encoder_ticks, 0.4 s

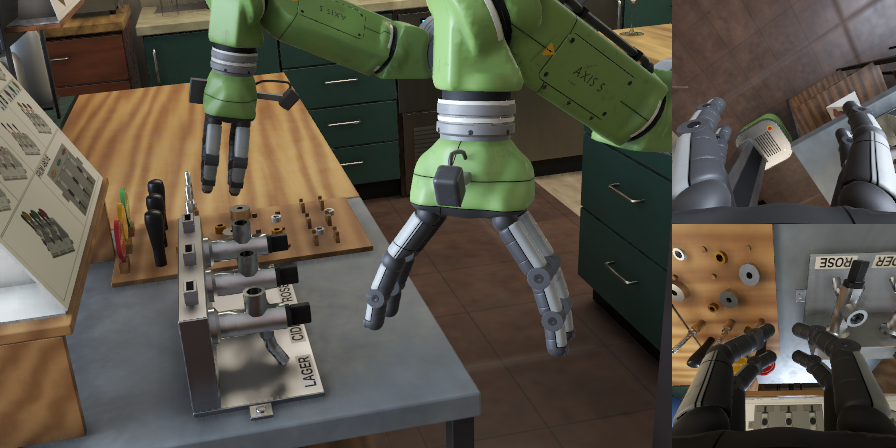R joints -6 11 36 71 131 131 47, 604 -149 144, 23 1 -97, -1 100 0, 18, tips 18 -17 147, 18 17 147, -18 17 147, -18 -17 146. L joints 21 -25 65 85 109 152 -121, 423 360 168, 11 16 -98, 84 -54 0, 126, tips 18 74 147, 18 -74 147, -18 -74 147, -18 74 147. Torso joints 808. Base. Camera 607 924 501, -13 -92 -38, -98 17 -7
1982,2168,2461,2853,3540,3543,2583,18,18,-17,147,18,17,147,-18,17,147,-18,-17,146,2289,1758,2784,3012,3288,3782,668,126,18,74,147,18,-74,147,-18,-74,147,-18,74,147,808,0,0,2048

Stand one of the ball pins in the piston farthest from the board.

2050,2249,2358,2838,3682,3322,2654,19,18,-18,147,18,17,147,-18,18,147,-18,-18,147,2289,1759,2784,3012,3288,3782,668,126,18,74,147,18,-74,147,-18,-74,147,-18,74,147,808,0,0,2048
